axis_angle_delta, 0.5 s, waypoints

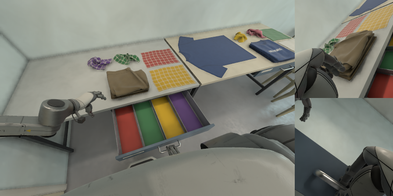R 221 -194 715, 89 -1 -47, 47 0 89, 0, tips 16 37 134, 23 50 134, 6 49 132, -11 52 131. L 512 148 932, 14 -10 -98, -80 58 -17, 97, tips 9 5 133, 25 -107 135, 6 -107 135, -12 -108 131. Base. Head -17 54. Camera 123 -22 1469, 55 -17 -82, -30 -96 0

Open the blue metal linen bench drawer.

right position: -1.4 0.0 0.2; rotation: 0.10 0.99 -0.08 0.2; thumb: 0.3 3.0 -1.2; index: -0.3 -1.3 -0.6; middle: -0.1 -0.2 -0.2; ring: 0.0 -0.3 -0.1
left position: 0.0 0.1 0.0; gripper: 9.6; thumb: 0.0 0.0 0.0; index: 0.0 0.0 0.0; middle: 0.0 -0.1 0.0; ring: 0.0 0.0 0.0
base: -0.1 0.0 0.0
